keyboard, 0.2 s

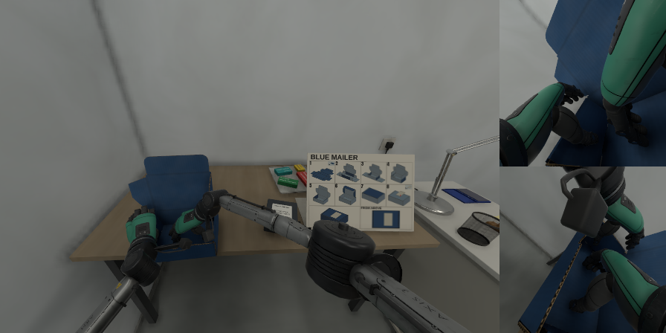R -202 523 386, -3 99 17, -99 -1 -13, 77, tips 13 1 124, 18 94 125, 4 91 125, -12 93 122, -28 94 107. L -334 473 398, -38 75 54, 31 65 -69, 83, tips 17 1 125, 21 -98 126, 4 -98 125, -13 -98 122, -28 -98 106. Base. Camera 1289, 1 50 87, 100 -1 0

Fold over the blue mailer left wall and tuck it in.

R> x3 L> a5 f3 s3 i3 e1 j5 thumb -2 1 0
